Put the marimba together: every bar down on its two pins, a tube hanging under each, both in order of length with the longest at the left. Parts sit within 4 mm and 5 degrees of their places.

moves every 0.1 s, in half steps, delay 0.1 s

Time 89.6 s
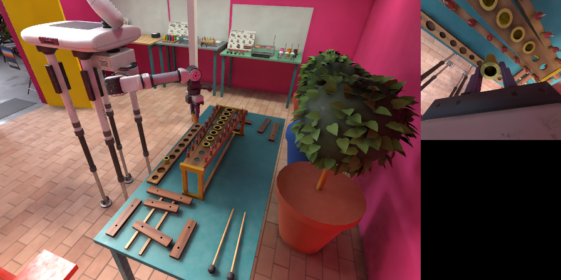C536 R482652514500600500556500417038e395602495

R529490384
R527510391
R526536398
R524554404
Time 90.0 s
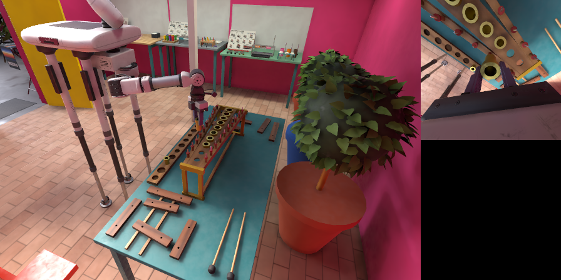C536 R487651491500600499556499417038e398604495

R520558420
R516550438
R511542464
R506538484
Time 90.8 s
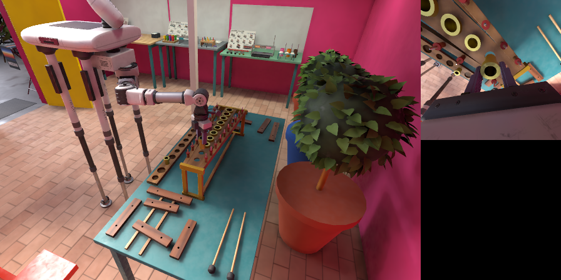C536 R491665474500600499556499417038e404613494

R498510501
R496522501
R496528501
R498528501501500502500
R498530501
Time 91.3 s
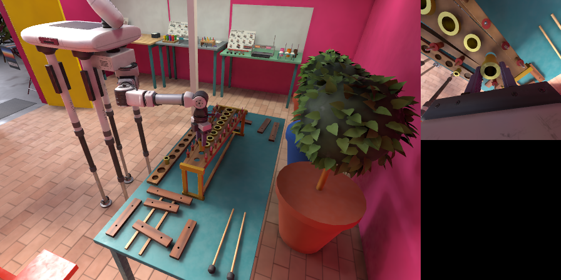C536 R491669474500600499556499417038e403615494

R500532500
R500544500
R500556500
R501566502
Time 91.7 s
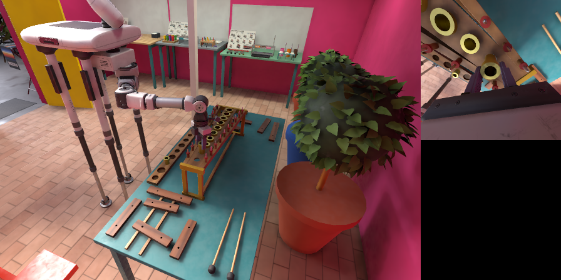C536 R490674474500600499556499417039e403617493

R502544501
R501514502
hold
hold
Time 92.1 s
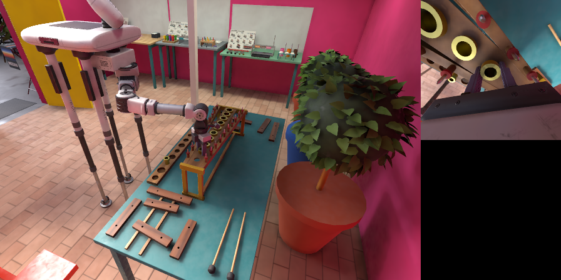C536 R490683474500600499556499417038e403622493

R502502499
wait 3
R500502500500500500514
R500502500500500500509
hold
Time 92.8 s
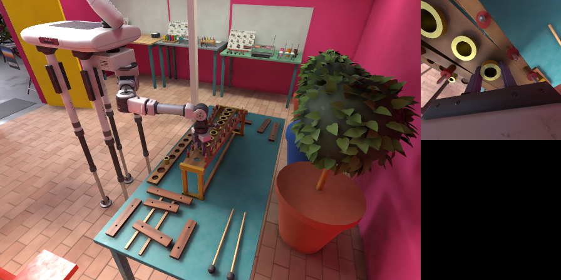C536 R490683474499600499556499417038e403622493

hold
R500502500
hold
hold
R500490500
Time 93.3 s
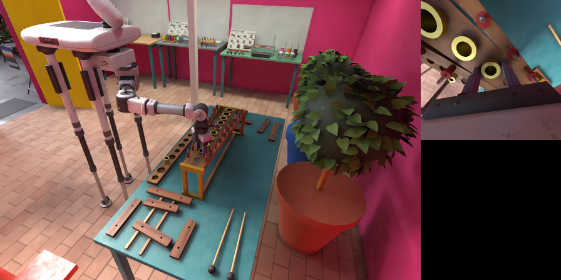C536 R490683474499600499556499417047e403622493

R498472501
R495446503
R489428507499500498506
R477426514
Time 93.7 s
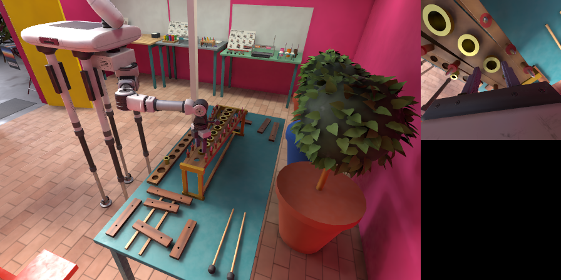C536 R490676475500600499556499417047e403619493

R461434523
R440456533
R425480543
R412516551
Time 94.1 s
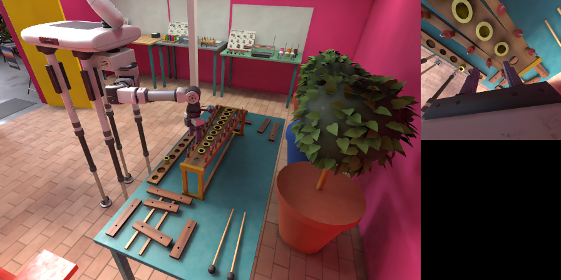C536 R480664480500600498556499417053e394611492

R407546554
R411574553
R416588550
R422600548
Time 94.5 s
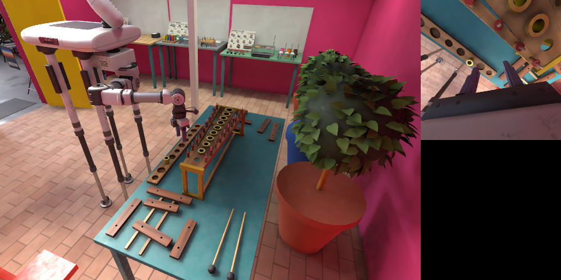C536 R462675491500600498556499417053e375613491

R425602545
R429604544
R430604542
R438598538500500500500
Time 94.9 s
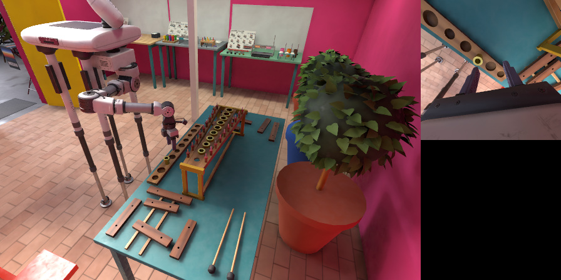C536 R446696501500600499556499417053e360622491

R445586534e455546510
R465568522
R482552511
R494530502
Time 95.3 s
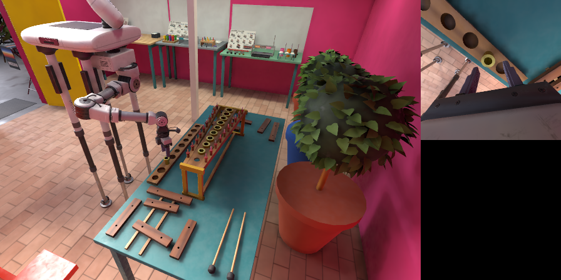C536 R437713507500600499556499417053e351631493

hold
hold
hold
R499512502
R497524505
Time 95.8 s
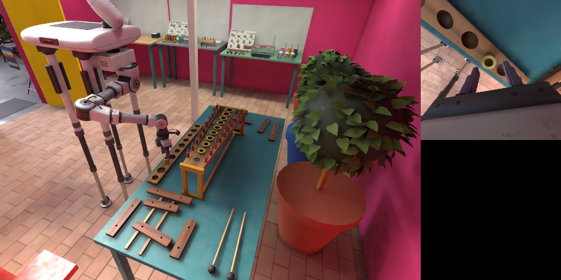C536 R436715507500600499556499417053e351632493

R498534507
R499538504
R501534502
R500526500
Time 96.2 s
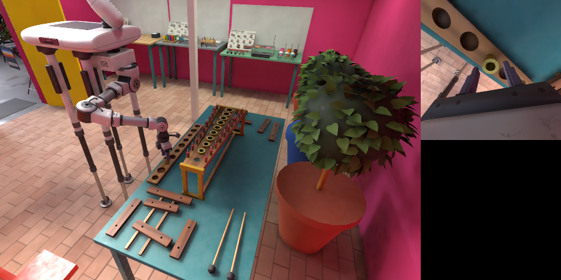C536 R436721508500600499556499417053e352636493

R498514501
hold
R500500500
R500500500500500500470
